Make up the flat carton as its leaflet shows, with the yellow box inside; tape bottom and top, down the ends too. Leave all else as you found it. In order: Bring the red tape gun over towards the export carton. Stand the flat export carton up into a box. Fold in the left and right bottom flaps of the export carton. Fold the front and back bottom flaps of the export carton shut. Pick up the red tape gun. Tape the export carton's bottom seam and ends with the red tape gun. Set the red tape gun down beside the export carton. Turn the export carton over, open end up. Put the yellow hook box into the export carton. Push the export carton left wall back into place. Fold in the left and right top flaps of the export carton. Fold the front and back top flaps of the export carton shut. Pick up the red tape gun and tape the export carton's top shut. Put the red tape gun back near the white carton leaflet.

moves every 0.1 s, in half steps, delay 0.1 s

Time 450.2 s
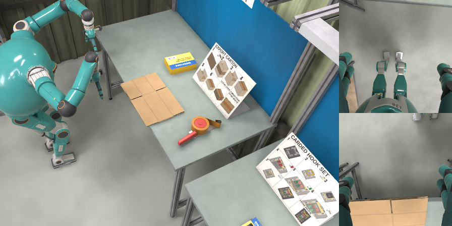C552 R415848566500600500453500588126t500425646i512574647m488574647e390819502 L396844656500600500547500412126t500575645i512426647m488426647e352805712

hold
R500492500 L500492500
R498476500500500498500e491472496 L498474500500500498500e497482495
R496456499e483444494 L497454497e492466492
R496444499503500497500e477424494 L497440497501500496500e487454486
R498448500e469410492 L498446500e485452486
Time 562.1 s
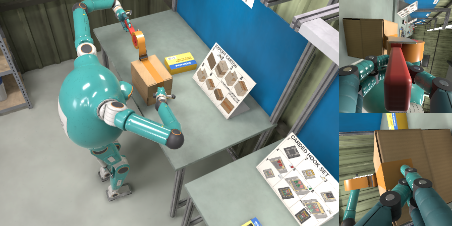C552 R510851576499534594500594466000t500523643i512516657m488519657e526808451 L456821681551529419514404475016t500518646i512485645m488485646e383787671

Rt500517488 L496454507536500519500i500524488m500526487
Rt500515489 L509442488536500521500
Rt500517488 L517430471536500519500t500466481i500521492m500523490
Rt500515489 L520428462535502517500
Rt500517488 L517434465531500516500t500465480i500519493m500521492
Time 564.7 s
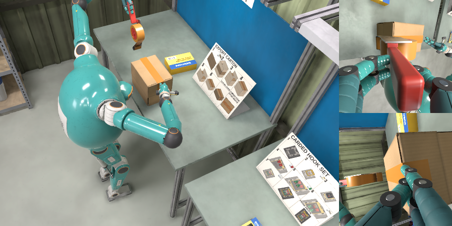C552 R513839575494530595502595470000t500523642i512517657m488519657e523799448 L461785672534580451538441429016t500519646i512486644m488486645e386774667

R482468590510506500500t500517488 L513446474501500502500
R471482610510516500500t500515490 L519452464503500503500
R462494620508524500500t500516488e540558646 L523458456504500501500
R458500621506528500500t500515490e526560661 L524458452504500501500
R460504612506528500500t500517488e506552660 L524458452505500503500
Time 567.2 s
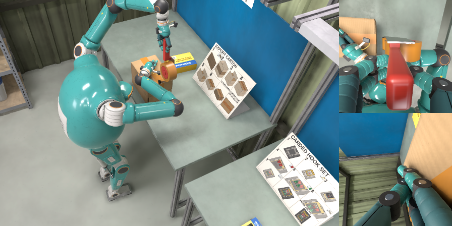C552 R499841623533519593494598482000t500522643i512512656m488517657e529824513 L515777572512598487547483413016t500517645i512484646m488485646e447742617

Rt500517488i500489497 L510566484513500505500t500467479i500523490m500525489
Rt500518487i500488497 L507562489511500505500e520508478
Rt500517488 L504548493507500504500
Rt500518487i500487497 L503530495504500501500
Rt500517488 L502514500502500500500
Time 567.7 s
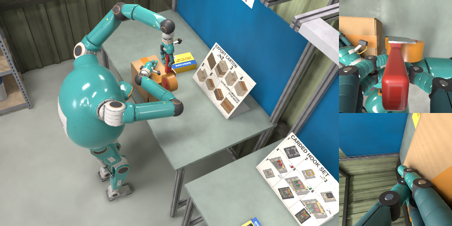C552 R499841623533519593494598482000t500521643i512512656m488517657e529824513 L518795566506600501547498412015t500516645i512484646m488484647e455745609

Rt500518487i500485496m500495499
Rt500517488m500495499
Rt500519487i500484496
Rt500517488i500484495
Rt500519487i500483495m500495499
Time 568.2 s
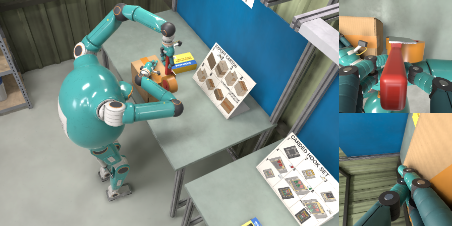C552 R499841623533518593494598483000t500521644i512511656m488517657e529824513 L519796566505600502547499412015t500516644i512483646m488484647e455746609

Rt500517488i500491498 L499496504500500500500
Rt500519487i500491498
Rt500517488 L501496504
Rt500519487
Rt500517488i500488497
Rt500518487
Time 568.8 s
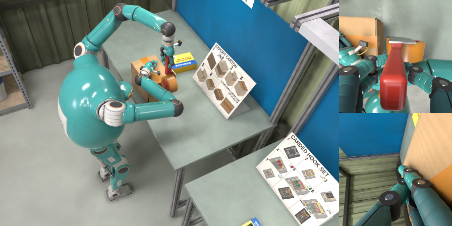C552 R499841623533518593494598483000t500521644i512513656m488517657e529824513 L518796567505600502547500412015t500516644i512483646m488484647e455746609

Rt500517489i500487496 L500508502502500500500
Rt500519487i500486496 L500522502503500503500
Rt500517488i500486496 L500534502507500504500
Rt500518487 L501542502509500504500
Rt500517488i500486496 L499536504515500508500
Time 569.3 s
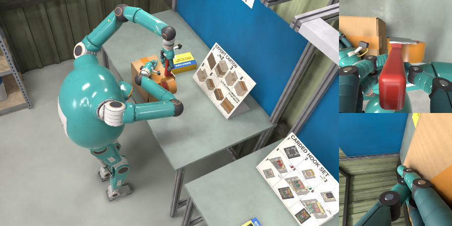C552 R499841623533519593494598483000t500521644i512511656m488517657e529824513 L518803567502600508547506412015t500516644i512483646m488484647e457747608

Rt500519487 L499522506520500511500
Rt500517488i500485496 L499508506524500512500t500468480i500524489m500527487
Rt500519487 L496504507526500513500
Rt500517488m500495499 L496502509526500513500
Rt500519487i500484495 L496498509525500514500t500471483i500527488m500529486
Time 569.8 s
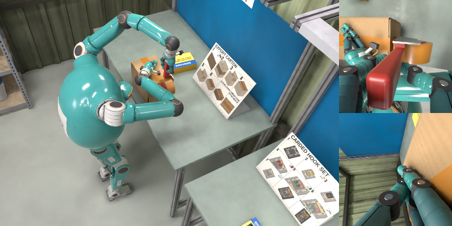C552 R499841623533518593494598483000t500521644i512511656m488516657e529824513 L517807569491595529545530416015t500513643i512481647m488482648e462751596

Rt500517488 L496488507520500511500i500528486m500530485
Rt500519487i500484495 L496472507513498507500
Rt500517488i500484495 L496460507509498504500
Rt500519487 L497456505
Rt500517488 L499454506
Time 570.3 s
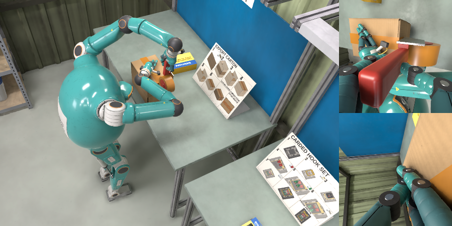C552 R499841624533518593494598483000t500521644i512510656m488516657e529824513 L517799569487593535544537418015t500514642i512482647m488482648e463751590

Rt500519487 L498454508
Rt500517488 L495458513505500503500t500472485e492494484
Rt500519487i500483495 L491464520502500500500e485484501
Rt500517488 L486470532499500498500
Rt500519487m500495499 L480474538493500496500
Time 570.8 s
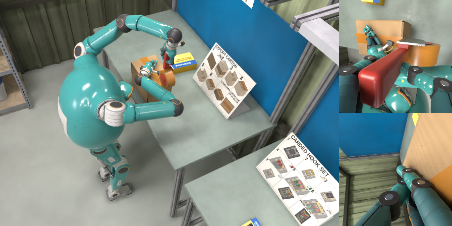C552 R499841623532518593494598483000t500520644i512510656m488516657e529825513 L516789571489594533545534417015t500514642i512482647m488482648e460749590

Rt500517488 L475482550487500495500
Rt500519487 L470492563478500488500t500473486i500528486m500530484
Rt500517488 L464496571473500485500
Rt500519486i500482495m500495499 L461498573470500486500e429488620
Rt500517488i500482494 L461504573468498486500e426502616
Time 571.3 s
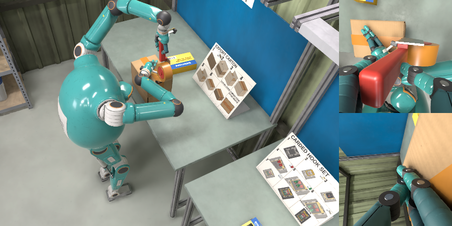C552 R499841623532518593494598483000t500520644i512510656m488516657e529825513 L508786585501599512547510412015t500514642i512482647m488482648e448741614

Rt500519486m500495499 L461512573469498484500e422516617
Rt500518487i500494498m500495499 L462516571469500484500e420528608
Rt500519486i500496499 L464518569472500487500e423538596
Rt500518488 L465520566476500488500e429540579
Rt500519486 L468524562482500491500e437540565
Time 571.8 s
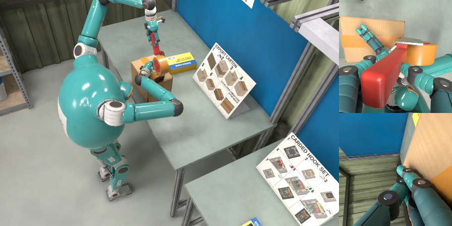C552 R499841624532518593494598483000t500521644i512511656m488516657e529824513 L497790605517597481546475415015t500514642i512481647m488482648e422749649

Rt500517488 L476522548487500495500t500474487i500529485m500531483e454532542
Rt500519487i500493498m500495499 L489514526
Rt500517488 L497508512
R502516500t500519487i500492498
Rt500517489
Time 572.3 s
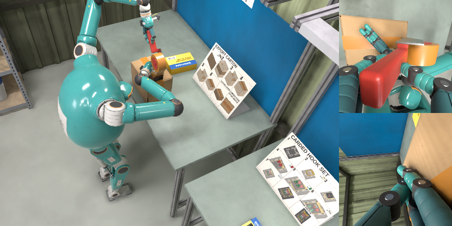C552 R499841624532518593494598483000t500521644i512511656m488517657e529824513 L494792611521594474545467417015t500514642i512482647m488483648e415754655

Rt500518487
Rt500516489i500491498
R500506502t500519487
R499488504500498500500t500517488i500490498 L499504504503500503500t500474488
R488472507500490500500t500519487i500493498 L499506506
R469460509498480500500t500516489i500495499m500495499 L497506505
R442468510494466500500t500517487i500496499 L495506505503500503500
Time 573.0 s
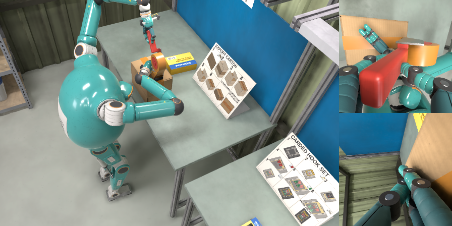C552 R498838625530519594494598482000t500522643i512513656m488517657e530822513 L494793612521594473545466417015t500514643i512482647m488483648e414754656

R410482515491450502500t500516489 L497508505
R390484510490440498500t500517488m500495499 L500512502503502503500t500475489i500530484m500531483
R386486496489438495500t500515489i500496499 L499514504501502502500
R392498477489438495500t500516488 L492510517
R398502462493436496500t500515489i500497499 L486510532500498500500
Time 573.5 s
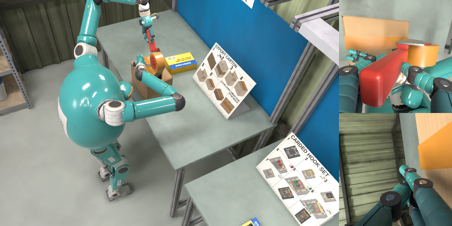C552 R470833625481523595504597477000t500523642i512514656m488518657e530809514 L492793614521594472544465417015t500515643i512482647m488483648e412756658

R420502449496444499500t500516488 L480508540
R451502439498458500500t500515489i500498500 L477508544501500502500
R490506425498474500500t500516488 L477508544501500502500
R530510413t500515489i500498500 L479508544500500502500
R554514406500500502500t500516488i500496499 L479508544
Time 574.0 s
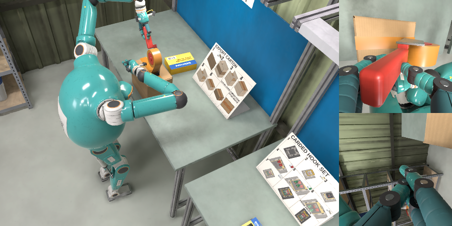C552 R456834608447526581514597479000t500523642i512515657m488518657e533802501 L487794625524592469544461419015t500515643i512482647m488483648e403762662

R558512405500504500500t500515489 L479506544502500500500e476512506
R558512405500506500500t500516488 L477506544502500500500e472510505
R558514405t500515489i500495499 L476508546500500502500t500475489m500532482
R558514405500504500500t500516488 L476508546500500502500
R558516407500504500500t500515489i500495499 L479510544
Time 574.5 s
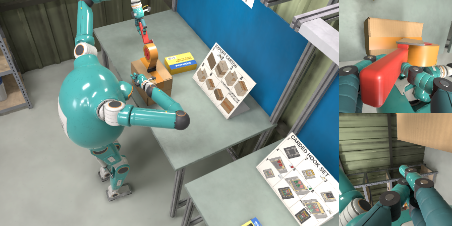C552 R471837585450525583513597479000t500523642i512514656m488518657e532802472 L481795636525591466543458420016t500515643i512482647m488483648e396766664

R558512409500504500500t500516488 L477508544502500500500
R558510409498504501500t500515489e442474393 L475506543500500500500
R556512431498510500500t500516488e448476419 L474506545500500500500
R555516468498518500500t500515489 L474506545
R554518499494524499500t500516488 L476504546502500500500t500476490i500530483
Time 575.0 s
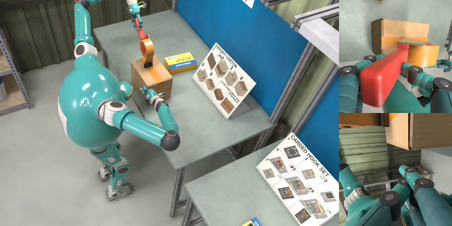C552 R486840561455526586512597477000t500523642i512514656m488518657e519798442 L474797648527589463542454422016t500515643i512482647m488483648e389771666

R554524515494528499500t500515489 L478508546500500502500
R552524523494530499500t500516488 L476508546500500502500
R550522523494532499500t500515489 L477506544500500500500
R548520524494532499500t500516488 L479506542498500500500
R545520526494530499500t500515489 L479508542496500499500
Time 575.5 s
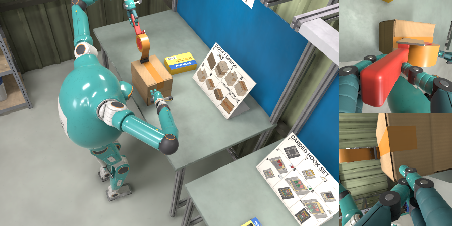C552 R503846565482531593505595469000t500523642i512514656m488518657e519804441 L467798661529587460541451423016t500515643i512482647m488483648e383776667

R536518530494524499500t500516488 L483512537487500493500
R520512534498516500500t500515489 L486516530475500486500
R510506533500510500500t500516488 L488518524466500481500
R506504526500506500500t500515489 L488518522462500480500
R502502517500504500500t500516488 L489518520464500481500t500473487i500527485
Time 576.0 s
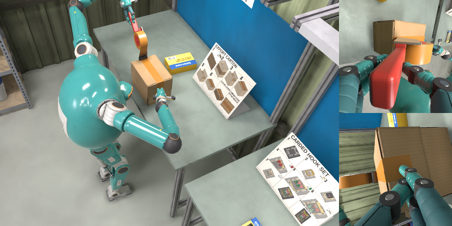C552 R510850573497534594501594466000t500523642i512514656m488518657e523809447 L463801669537574443535433435016t500517645i512484646m488485647e379780667

R500502506t500515489 L492516517469500484500t500471486m500528484
Rt500516488 L495510511478498488500t500469485i500524487m500527485
Rt500515489
R500500500t500516488
Rt500515489 Lt500468484i500523489m500525487
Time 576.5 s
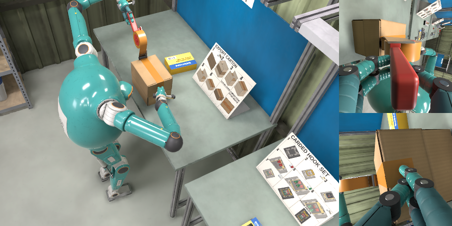C552 R510850575499534594500594466000t500523642i512514656m488518657e524811449 L461804672546553428525415454015t500519646i512487644m488487645e377782667

Rt500516488
Rt500515489
Rt500516488
Rt500515489 L499500498
Rt500516488
Rt500515489
Rt500516488
